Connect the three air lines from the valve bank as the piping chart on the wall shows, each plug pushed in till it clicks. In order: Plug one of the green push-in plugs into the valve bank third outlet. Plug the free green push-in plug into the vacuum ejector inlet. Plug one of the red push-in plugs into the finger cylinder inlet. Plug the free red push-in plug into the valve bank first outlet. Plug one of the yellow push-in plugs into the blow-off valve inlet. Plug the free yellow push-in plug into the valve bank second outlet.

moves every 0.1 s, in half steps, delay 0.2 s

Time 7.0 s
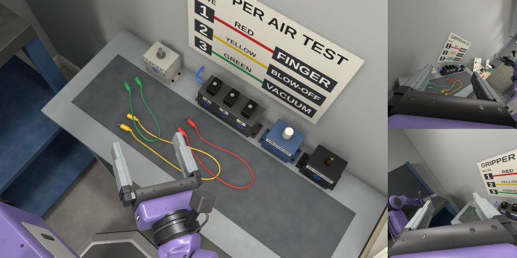C568 R477636300466507594589534530094e529664178 L383661377599507511512470405094e376621312

hold
L497500495
L491500489
L483500475
L472500463
L468500458
L472500463
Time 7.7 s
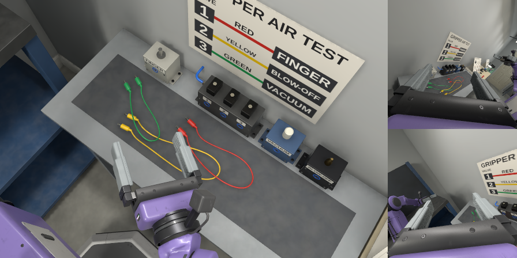C568 R477636300466507594589534530094e529664178 L382661376599507511512470405094e375621311

L481500475
L490500486
hold
hold
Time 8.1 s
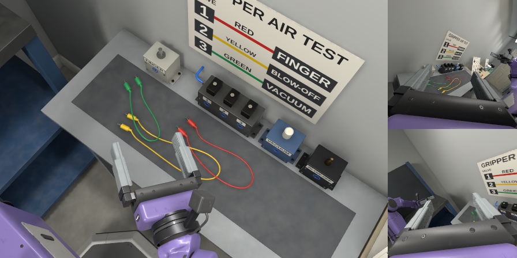C568 R477636300466507594589534530094e529664178 L378661370599507511513470405094e372619307

hold
hold
B500500506
B500500519
B500500538
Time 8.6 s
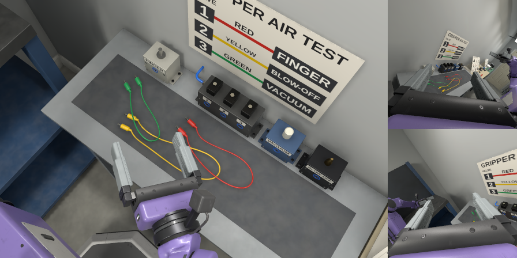C568 R477636300466507594589534530094e529664178 L377661369599507511512470405094e371619307

L496500501 B500500554
R495500503 B500500563
B500500563
L498500499 B500500557
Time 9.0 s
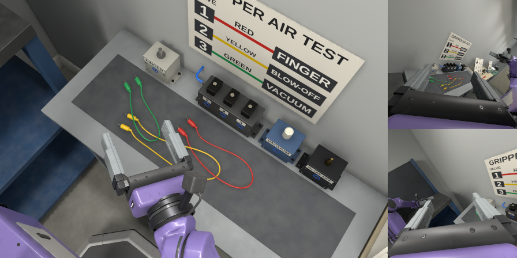C568 R471636306457507590586534538094e534664190 L365661366598507520521470407094e364619303

B500500544
L503500499 B500500526
L504500499
R504500499
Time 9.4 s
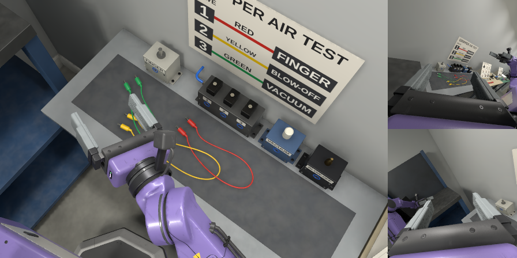C568 R457636316443507582579534552094e539664211 L342661356593507536536470412094e353619294

hold
R503500499 L502500501
hold
hold
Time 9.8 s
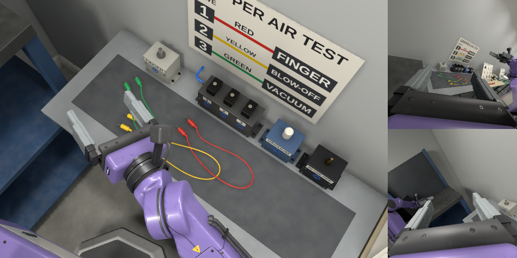C568 R456636316442507581578534553094e540664213 L341661355593507537538470412094e352619293

hold
hold
R500512506499500497460
R497528516499500496460
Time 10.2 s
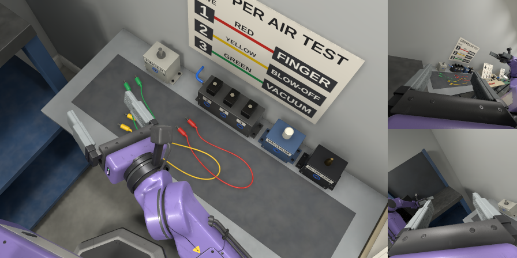C568 R456636316442507581578534553094e540664213 L341661356593507537538470412094e353619294

R494554532496498492460
R493580546496498488476
R493602559494498485500
R493616567493498483500
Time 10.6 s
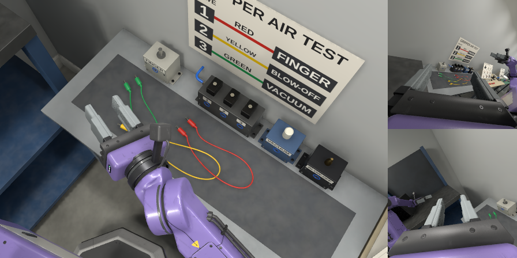C568 R456641319442509581578533553030e540664214 L341661355593507537538470412094e353619294

R491624571492498480500
R491628573492498480500
R491630573492498480500
R491630573492498480500
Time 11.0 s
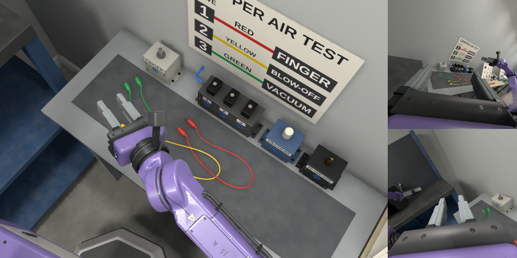C568 R455659330442518580581527553030e540662221 L341661356593507537538470412094e353619294

R491630573492500480500
R491630573492500480500
R491630573492500480500
R491630573492500480500
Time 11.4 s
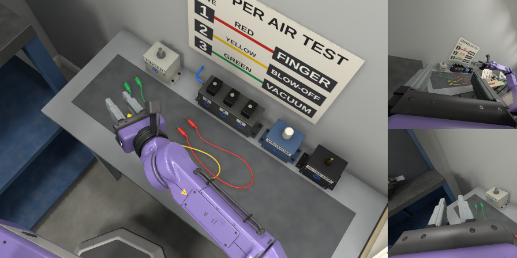C568 R453680342444527578583521552030e538660233 L341661356593507537538470412094e353619294

R493628573492500480500
R493628573492502480500
R493628573492502480500
R493628573490502478500
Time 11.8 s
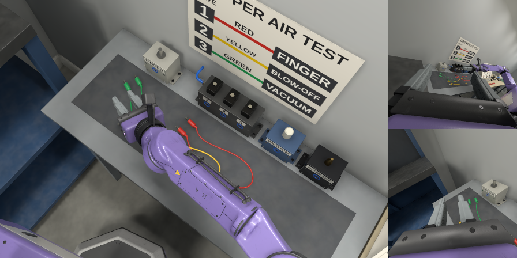C568 R452701353447537576584514552030e536664248 L341661356593507537538470412094e353619294

R494628576490502478500
R494624576490502478500
R494616576492504480500
R494604574493504483500
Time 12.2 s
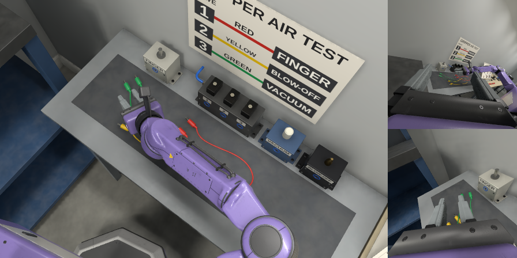C568 R450721365452547574586507551030e531670262 L341661356593507537538470412094e353619294

R494580561494504485500
R498554546495502490500
R499528527
R500512513499502497500
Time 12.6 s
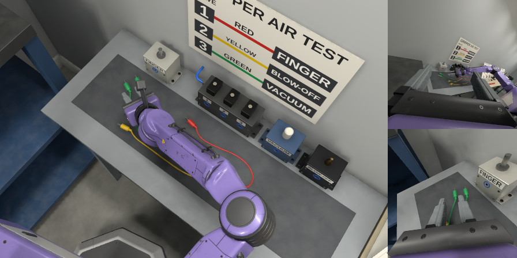C568 R449737376457554573587501550030e522675275 L341661356593507537538470412094e353619294

R501502504
hold
hold
hold
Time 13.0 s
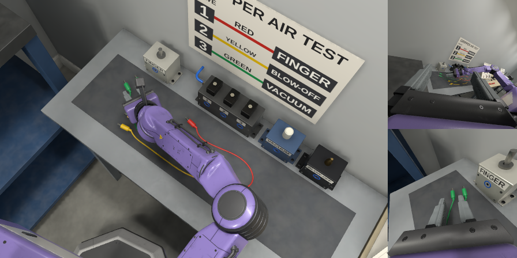C568 R449740378459555572587500549030e519675278 L341661356593507537538470412094e353619294

hold
R498502506
R494508511
R486516523500498500500
R479524533
R474528540
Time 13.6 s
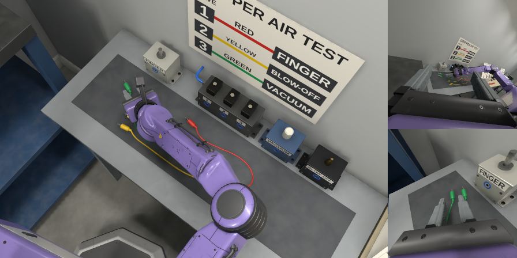C568 R449740380459555572587500549030e518676278 L341661355593507537538470412094e353619294

R474532540501498498500
R479532533
R483530526
R488526517
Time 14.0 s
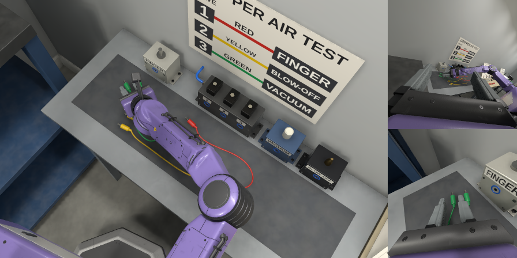C568 R445745386458556572586500550030e512678283 L341661356593507537538470412094e353619294

R494522513
R496514507
hold
hold
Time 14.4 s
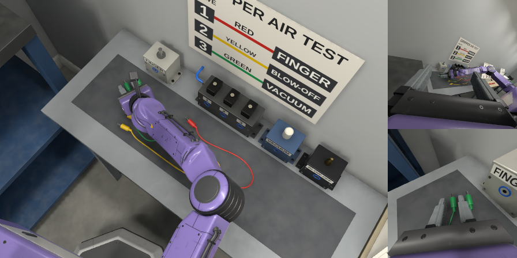C568 R443749389458556572586500551030e508681286 L341661356593507537538470412094e353619294

hold
hold
R502500501499500502470
hold
hold
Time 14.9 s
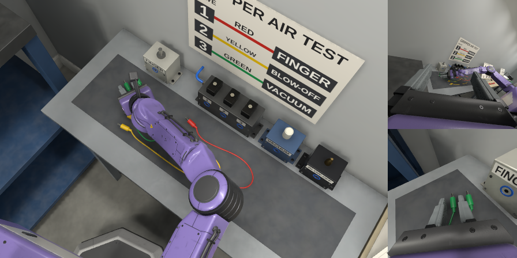C568 R443750389458556572586499550030e508682287 L341661356593507537538470412094e353619294

hold
hold
hold
R504488495
R511474491500504500500
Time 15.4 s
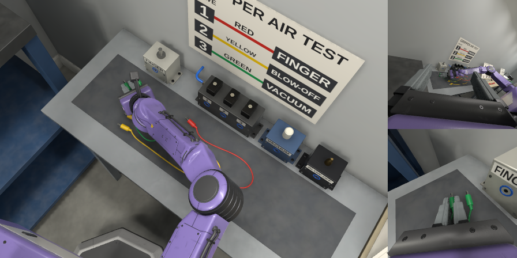C568 R443750389458556572586500550013e508682287 L341661356593507537538470412094e353619294

R528448480500508500500
R546428469500514500500
R568420453500524500500
R587426440500534500500
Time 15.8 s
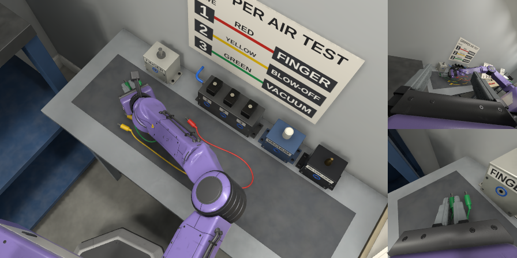C568 R444747388459556572587500549013e510680285 L341661356593507537538470412094e353619294

R600448432500542500500
R606470428500548500500
R609488426500550500500
R609498426500552500500
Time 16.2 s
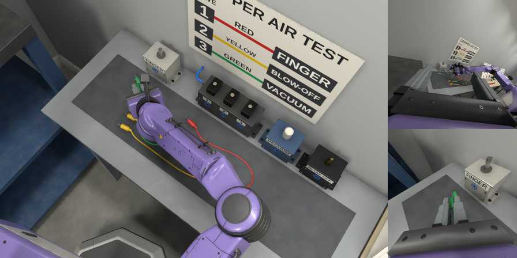C568 R456735379471556578594500535013e522676275 L341661356593507537537470412094e352619294

R609500425501552498500
R609502425501552498500
R610504423500552500500
R610504423500552500500
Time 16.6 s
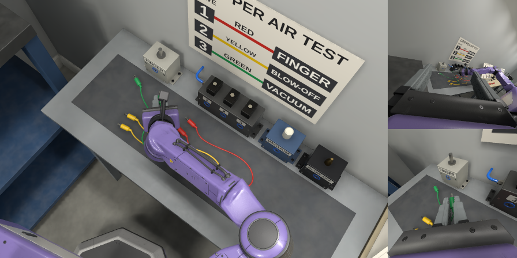C568 R473734368493555583600500508013e531676264 L341661356593507537537470412094e352619294

R610504423498552499500
R611504421498552499500
R611504421498552499500
R611506421498550499500
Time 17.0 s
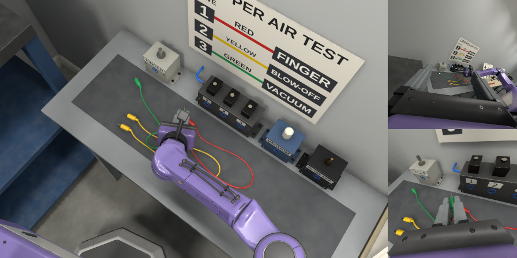C568 R491734356516555582598500481013e537675254 L341661356593507537537470412094e352619294

R609510431500548500500
R604516446500544500500
R594524472500536500500
R579528497499526497500
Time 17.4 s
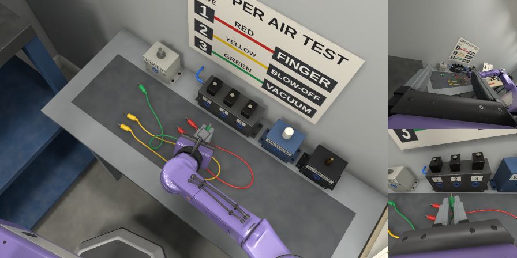C568 R508734343537556575590500456013e541675244 L341661356593507537537470412094e353619294

R558530515
R541524522
R523516518500502500500
hold
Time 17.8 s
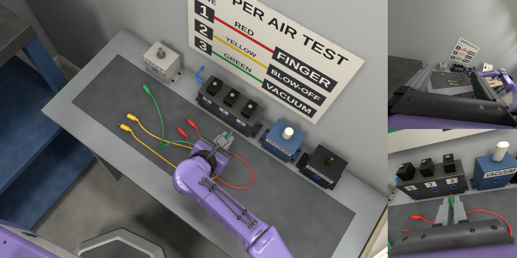C568 R521738341549556567581500441013e542676242 L341661356593507537538470412094e353619294

hold
hold
hold
R504500508500502500500
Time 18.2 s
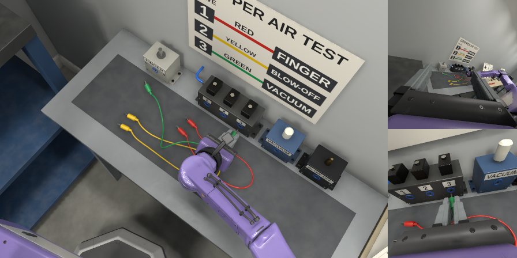C568 R524741343549556567580500441013e541677243 L341661356593507537538470412094e353619294

R510500516
R515500524
R519500525
R515500520
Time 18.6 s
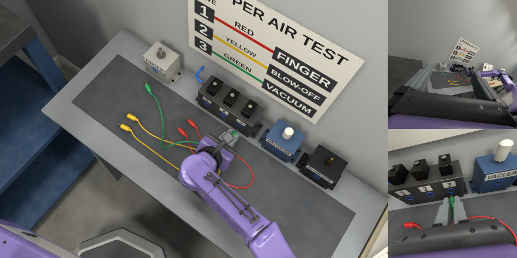C568 R525741344550556567580500440013e541677244 L341661356593507537538470412094e353619294

hold
hold
R504500506503500499500
hold
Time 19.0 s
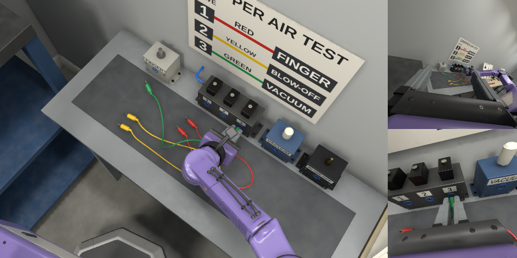C568 R527741347550556566580500440013e541678245 L341661355593507537538470412094e353619294

hold
hold
R503500505
R506500508
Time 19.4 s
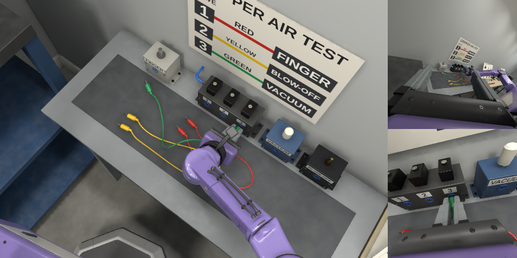C568 R527741347550555566580500440013e541678245 L341661355593507537538470412094e353619294

R508500513
R511500516503500499500
R513500517
R513500517
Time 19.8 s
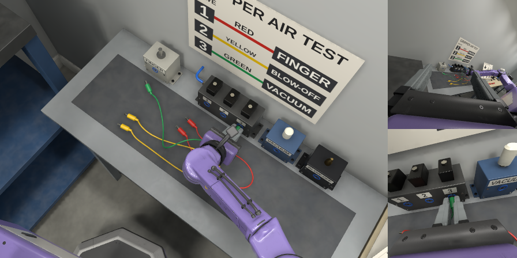C568 R527741348550556566580500440013e541678246 L341661355593507537537470412094e353619294

R513500517
R510500514
R503498503501500498500
R497498497500500500500
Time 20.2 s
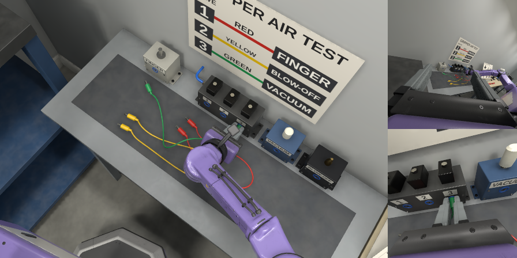C568 R528741349550556566580500440013e541678246 L341661355593507537537470412094e353619294

hold
R495498496
R495498496500498500500
hold
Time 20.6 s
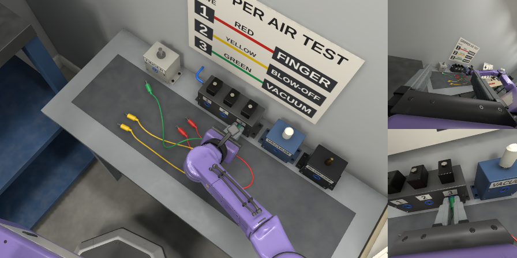C568 R528741349550556566580500440013e541678246 L342661356593507537538470412094e353619294

hold
hold
R498498499500500500500
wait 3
R500500500
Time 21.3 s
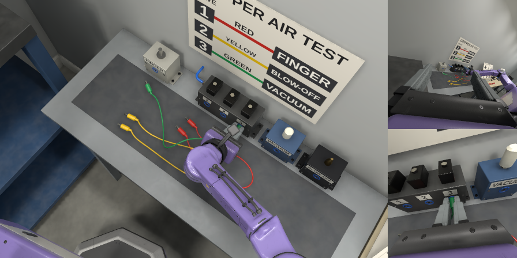C568 R528741349550556566580500440013e541678246 L341661356593507537538470412094e353619294

hold
hold
hold
R500500500500500500517
hold
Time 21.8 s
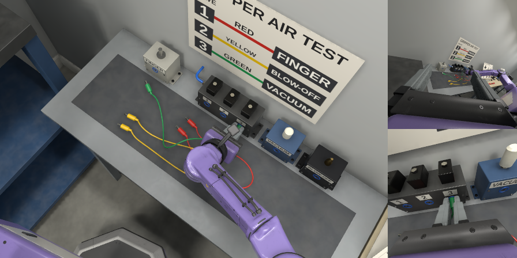C568 R528741349550556566580500440013e541678246 L341661355593507537538470412094e353619294

hold
hold
R499496497
R491488489
R480474483497496501500
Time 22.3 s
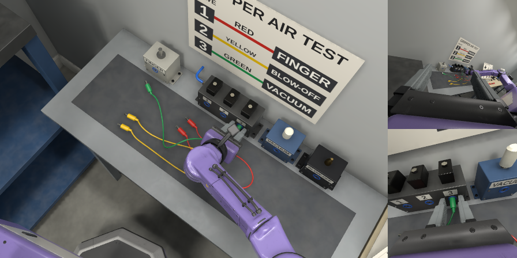C568 R528741349550556566580500440030e541678246 L341661356593507537538470412094e353619294

R458460480495488503500
R437450486490478505500
R423460502487468508500
R419476522482462511500
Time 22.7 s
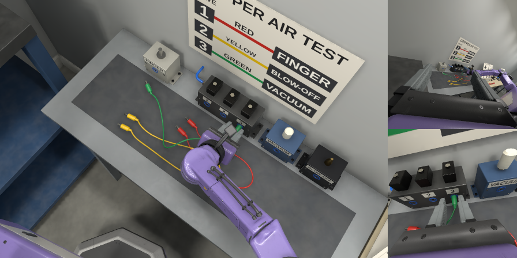C568 R524737346547557567582500443030e541676244 L341661356593507537538470412094e353619294

R418492538480456510500
R419500547480454508500
R417502548483452507500
R416502550487450506500
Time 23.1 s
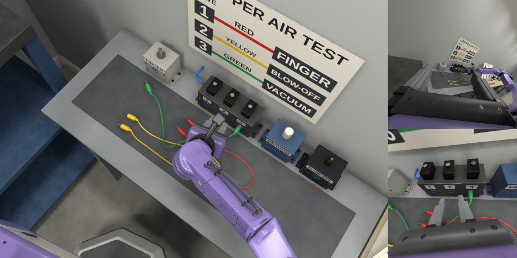C568 R511733350530566569592499460030e540673244 L341661355593507537538470412094e353619294

R415500552492450504500
R415500554499448502500
R415500552504448501500
R417498553510448501500
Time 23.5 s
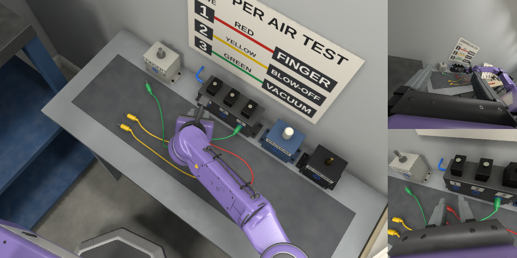C568 R498733358510571570599500486030e538672251 L341661356593507537538470412094e353619294

R418496551516450501500
R420498551522452503500
R420502549523452506500
R418508549521452507500
